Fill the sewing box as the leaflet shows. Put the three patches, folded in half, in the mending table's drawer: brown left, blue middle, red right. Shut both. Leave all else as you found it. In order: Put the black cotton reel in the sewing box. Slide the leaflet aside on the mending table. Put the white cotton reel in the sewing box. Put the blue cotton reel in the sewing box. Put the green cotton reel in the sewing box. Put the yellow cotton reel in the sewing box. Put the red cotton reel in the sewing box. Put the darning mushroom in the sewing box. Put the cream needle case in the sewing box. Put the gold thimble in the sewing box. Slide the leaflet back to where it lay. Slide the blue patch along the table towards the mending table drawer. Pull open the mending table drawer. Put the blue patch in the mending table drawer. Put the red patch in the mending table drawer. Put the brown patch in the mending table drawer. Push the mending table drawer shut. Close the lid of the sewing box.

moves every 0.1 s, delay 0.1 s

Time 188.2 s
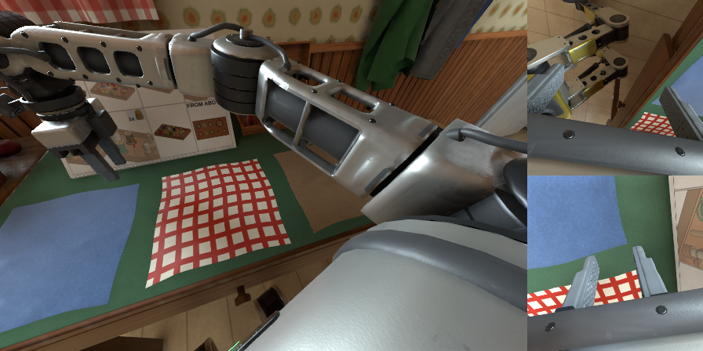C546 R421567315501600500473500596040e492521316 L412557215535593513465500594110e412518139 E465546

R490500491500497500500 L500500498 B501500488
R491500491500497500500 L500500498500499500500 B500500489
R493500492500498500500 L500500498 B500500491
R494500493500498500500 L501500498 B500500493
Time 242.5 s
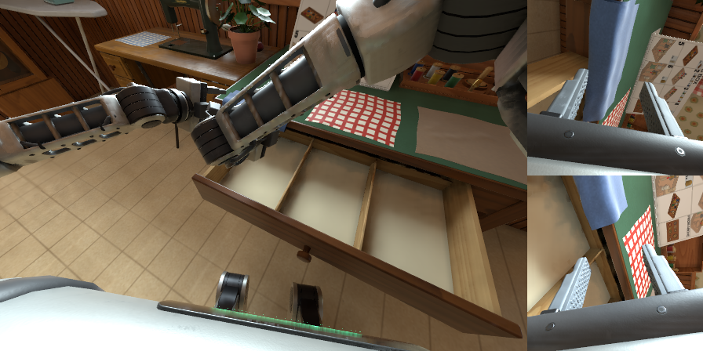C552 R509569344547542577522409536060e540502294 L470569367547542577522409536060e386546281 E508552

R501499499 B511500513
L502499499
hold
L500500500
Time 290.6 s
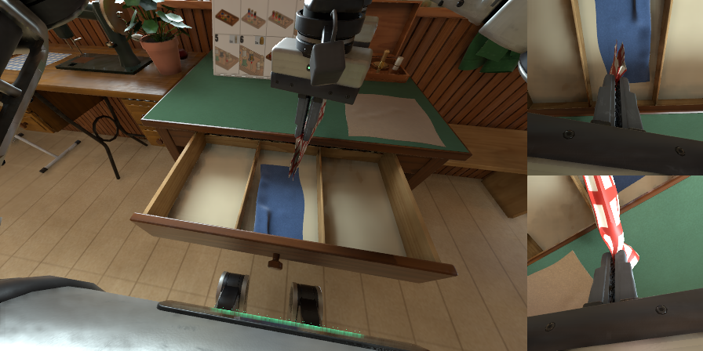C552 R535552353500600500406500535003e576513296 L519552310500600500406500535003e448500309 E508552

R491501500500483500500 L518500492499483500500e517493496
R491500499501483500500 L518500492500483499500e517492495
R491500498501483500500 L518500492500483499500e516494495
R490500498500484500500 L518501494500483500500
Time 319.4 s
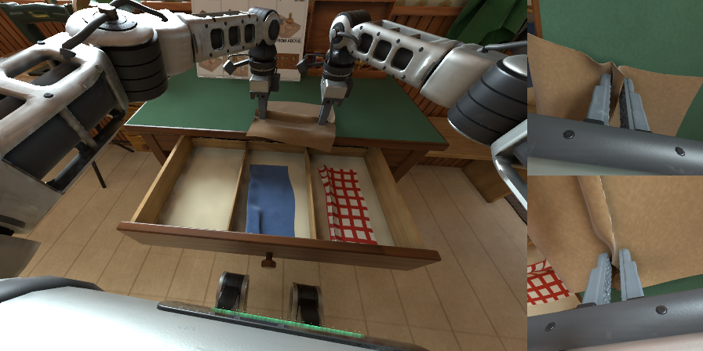C552 R544581365500600500516500599011e573529299 L499581372500600500516500599012e456522315 E508552

R500502500500500500494 L500504500500500500494
R500502500500500500494 L500504500500500500494
hold
hold
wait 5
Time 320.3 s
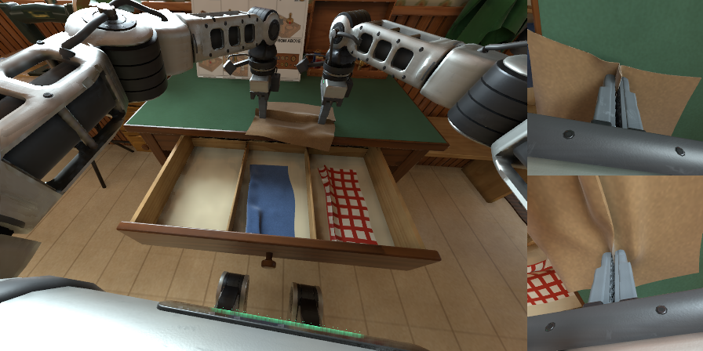C552 R543581365500600500516500599002e573529299 L499581372500600500516500599003e455522315 E508552

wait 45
R501499500 L500500500
R501494499 L500495500
R500486499 L500486499500500500495
R500478499 L500478499
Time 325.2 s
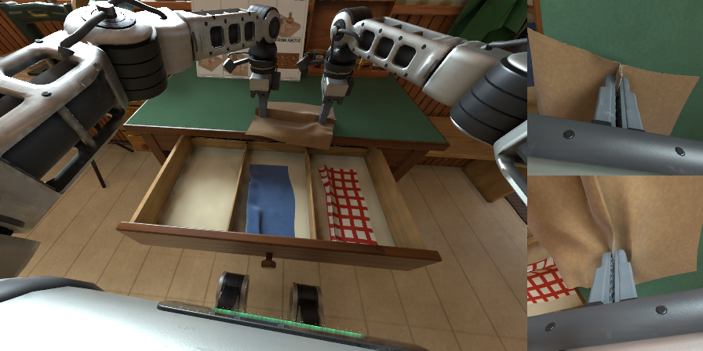C552 R543578364500600500516500599002e574527299 L499578371500600500516500599002e455521314 E508552

R500472498 L499472499
R499469497 L498470497e499482498
R499469495500499500500 L496470493500499500500e491479497
R498472493500498499500 L494472488500497500500
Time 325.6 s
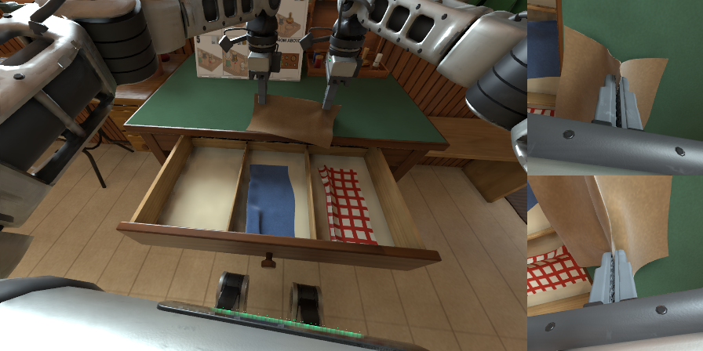C552 R543567364499600500516500599002e573522298 L499567370500600500516500599002e455516314 E508552

R496475489500496499500 L493475483499496500500
R494477486500494500500 L493478480499495500500
R494479485500494500500 L493479477500494500500
R494482486499494500500 L492479475500493500500
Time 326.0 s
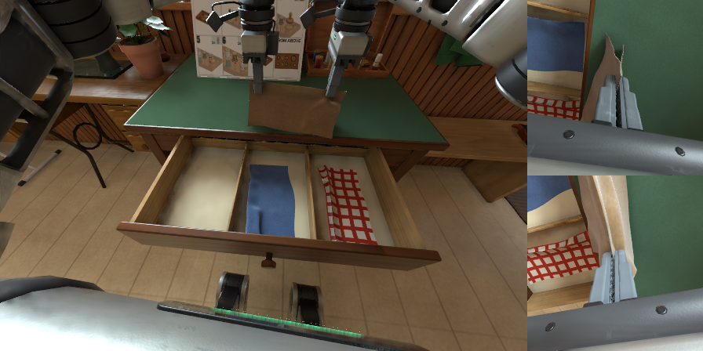C552 R541555358500600501508499600002e577516297 L496556361500600500508500600002e443506312 E508552

R491486488499491500500 L490484475499491500500
R489490492500489500500 L488490475499489500500e476486492
R487495495500486500500 L487496473499486500500
R484499496500484500500 L486500471499484500500
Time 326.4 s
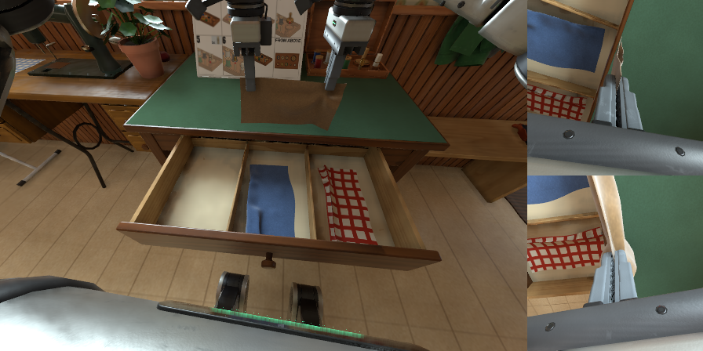C552 R537550354500600500494500600002e577514296 L492550352501600500495500600002e435502309 E508552

R482501498500484500500 L486501472499483500500
R482501498500484500500 L488501472499483500500
R482501497500483500500 L489502472500483501500
R481501497500483500500 L489502472500483501500
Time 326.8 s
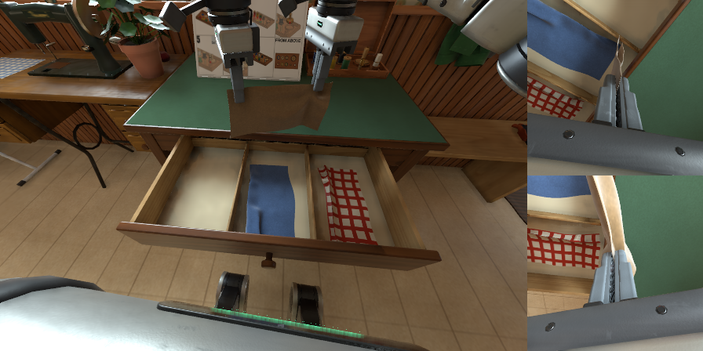C552 R528551352500600500466500594002e572513297 L486551337500600500466500594002e421499304 E508552

R480501497500483500500 L491501472499483500500e483492489
R479501497500483500500 L492501473499483500500
R478502497500484500500 L493501475499484500500
R478502498500484500500 L493502477500484500500
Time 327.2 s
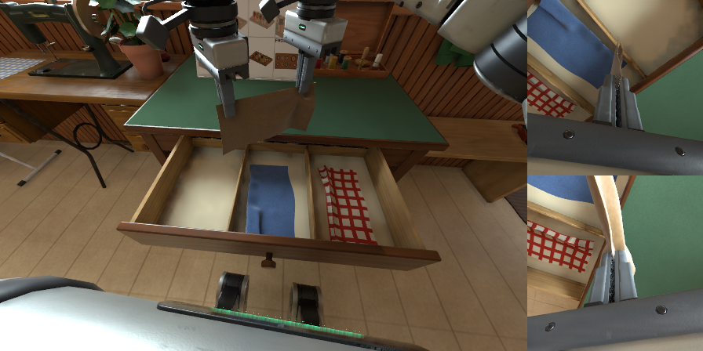C552 R519551351500600500444500583002e566514299 L482552326500600500444500583002e415496300 E508552

R478502500500483500500 L494503479500483500500
R478502501500483500500 L496503481499483500500
R478503501500484500500 L497503483499483500500
R478504501500484500500 L497503484500483500500e495494493
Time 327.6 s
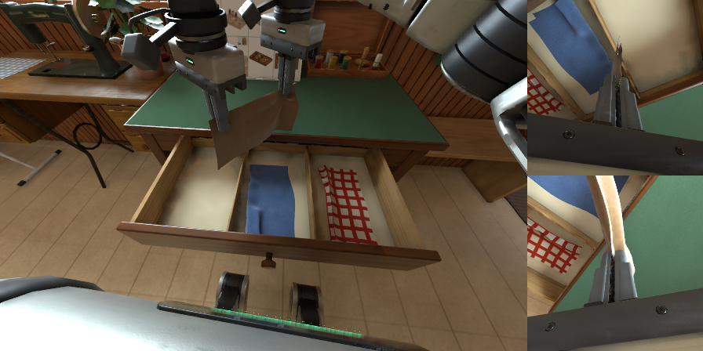C552 R509552351500600500425500566002e557514299 L480553317500600500424500566002e411495297 E508552

R479503501500485500500 L498502486500485500500e496493493
R482502500501487500500 L499502489500488500500
R488502500501491500500 L499502493499491500500
R493501500500495500500 L500502495499494500500
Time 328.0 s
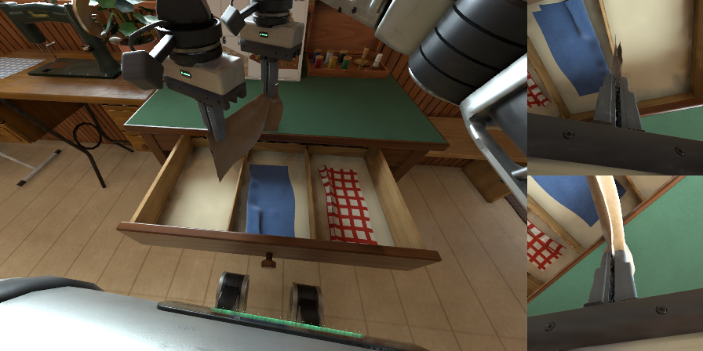C552 R502553351500600500414500551002e550514299 L479554312500600500414500551002e410493295 E508552

R497501500500498500500
hold
R500500500
hold
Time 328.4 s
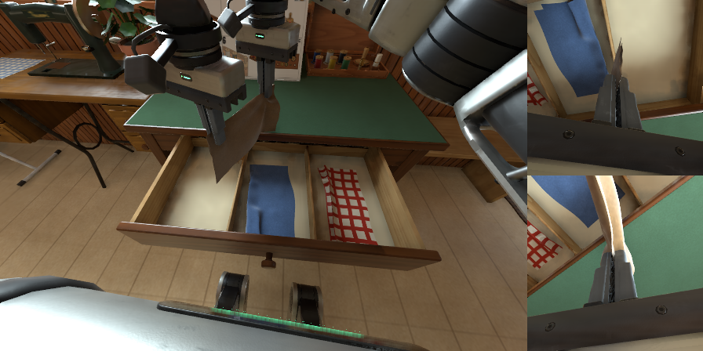C552 R501554351500600500412500548002e549514299 L479554311500600499412500548002e410493294 E508552

hold
B500500502
B500500511
B500500526
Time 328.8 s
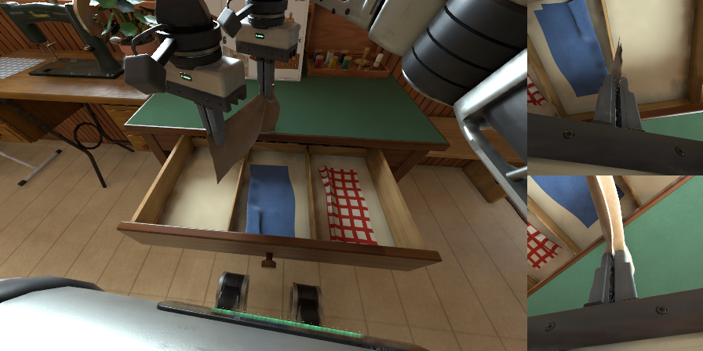C552 R501554351500600500412500548002e548514299 L479554311500600499412500548002e410493294 E508552

R499500500 L499500500 B500500541
B500500554
R499500500 L499500500501499500500 B500500563
R499500500500499500500 B500500568
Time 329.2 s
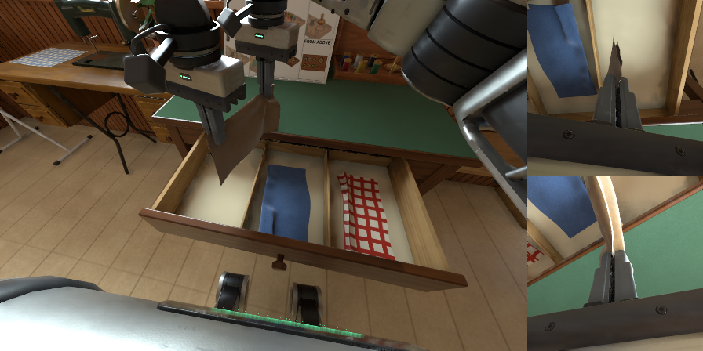C552 R501554351500600500412500548002e550514298 L479554312500600500412500548002e411493297 E508552

B500500568
R500500500500500500500 B500500564
B500500556
B500500544
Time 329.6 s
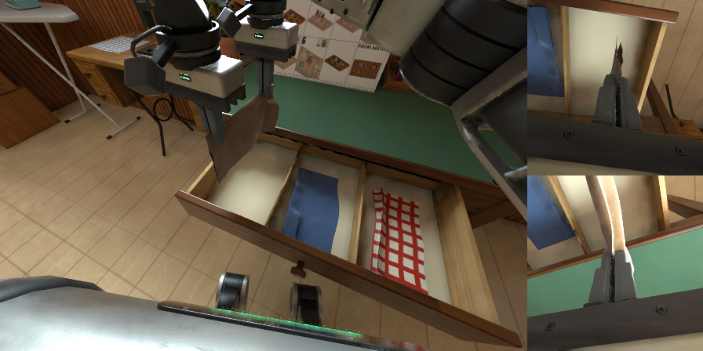C552 R500554351500600500412500548002e550514298 L479554312500600500412500548002e411492296 E508552

B500500529
R501500500 B500500513
R502500500 L501500500
hold
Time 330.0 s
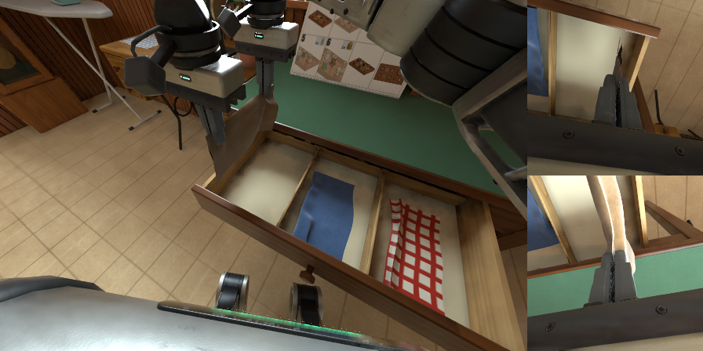C552 R501554351500600500412500548002e548514299 L479554312500600500412500548002e409492294 E508552

hold
hold
R500500500
hold
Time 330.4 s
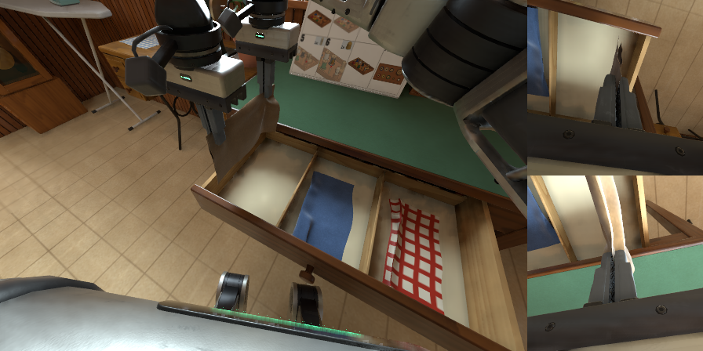C552 R501554351500600500412500548002e549514299 L479554312500600500412500548002e410492294 E508552

hold
hold
hold
hold
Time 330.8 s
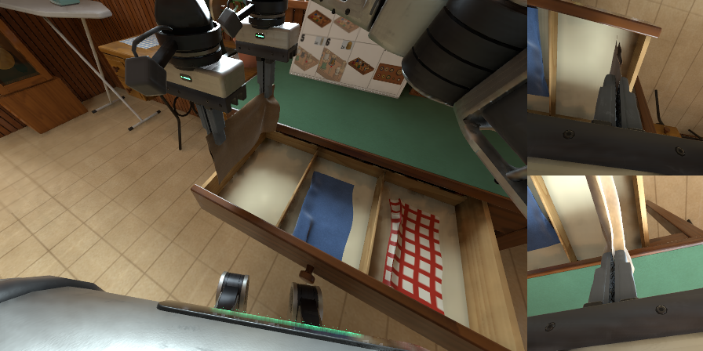C552 R501554351500600500412500548002e549514299 L479554312500600500412500548002e410492294 E508552

hold
hold
hold
hold
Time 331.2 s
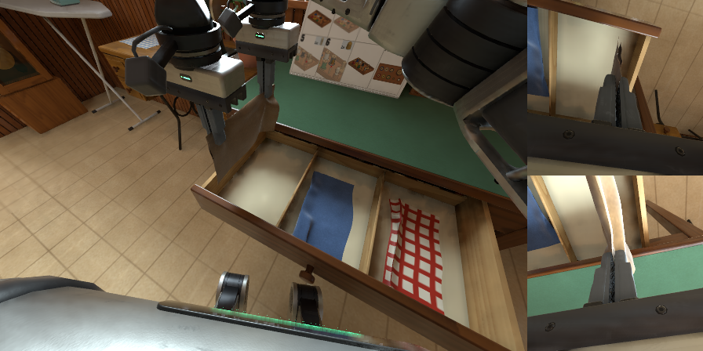C552 R501554351500600500412500548002e549514299 L479554312500600500412500548002e410492294 E508552

hold
hold
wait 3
R499503501 L499501501
R498507501501500501500 L498504502500500501500
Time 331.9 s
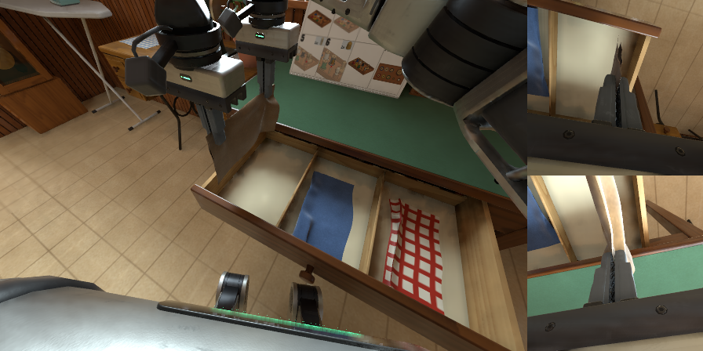C552 R501554351500600500412500548002e548514299 L479554312500600500412500548002e409492294 E508552

R496512503501500502500 L497509503501500502500
R495516505502500503500 L496514504502501503500
R493519506502500504500 L493519505502500504500
R493522507502500504500 L492521506502500505500
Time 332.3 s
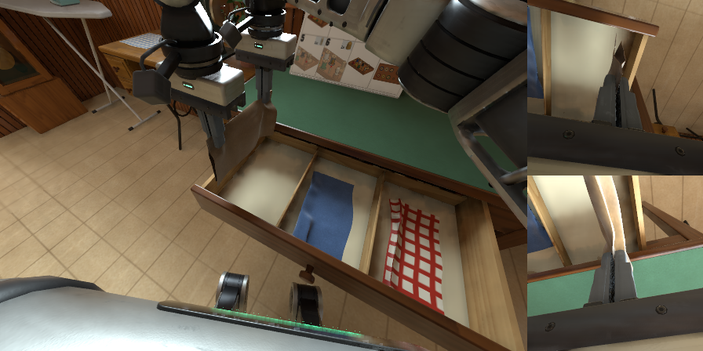C552 R499558352497600502412497548002e549517299 L478558313497600502412497548002e410493295 E508552

R494523507503500504500 L492521506503500505500
R494523505503500505500 L493521505503500505500
R495522504503500505500 L495522504503500505500
R496522503503500505500 L496524503503500505500e510502507
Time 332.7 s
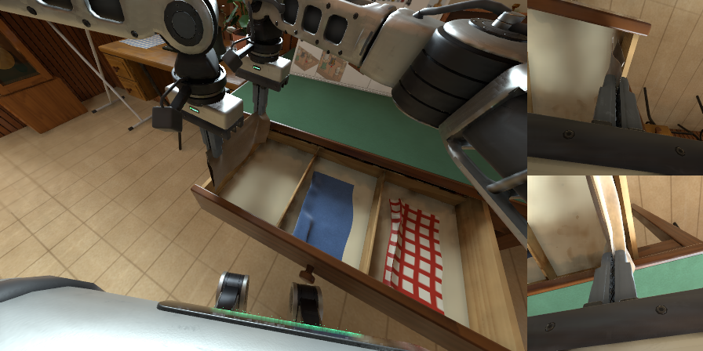C552 R496568355490599505413489547002e552523300 L475567315490599505413489548002e412496298 E508552

R497522502503500505500 L496524503503500505500
R498523502503500505500 L497523502503500504500
R498523501502500504500 L498524501502500504500
R499522500502500504500 L499523500502500504500
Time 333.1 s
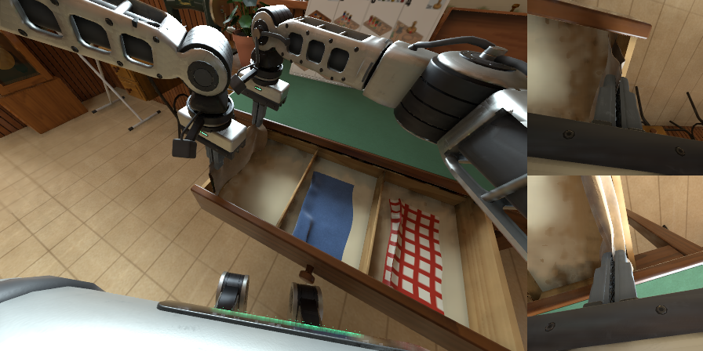C552 R495578356483598510414481547002e556529301 L473578317483598509414480547002e416498301 E508552

R504520498502500504500 L503520497502500503500
R509517495502500504500 L509517494502500503500
R512515493502500504500 L513515492502500504500
R514514491502500504500 L515515491502500504500e530503510
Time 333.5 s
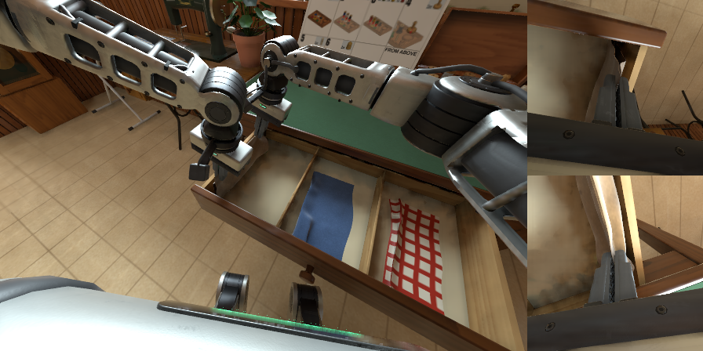C552 R497588354477596513415473546002e566536300 L475588315477596513415474546002e426502307 E508552

R515514490502500504500 L515515490502500504500e532502508
R515514490502500503500 L515514489502500503500e530505507
R515514491502500503500 L515514490502500503500
R515514491502500503500 L516514491502500503500
